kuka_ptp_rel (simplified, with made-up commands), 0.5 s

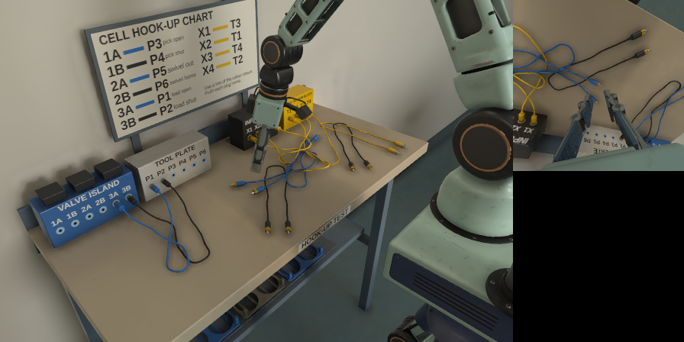R joints 10 28 14 115 0 28 -34, 515 49 104, 17 12 -98, -58 81 0, 28. Torso joints 412. Base. Camera -90 613 620, 61 -56 -55, -69 -72 -4

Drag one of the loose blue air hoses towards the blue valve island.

PTP_REL {A1 15.18, A2 -0.60, A3 4.87, A4 6.44, A5 -0.71, A6 -0.60, A7 -22.39}
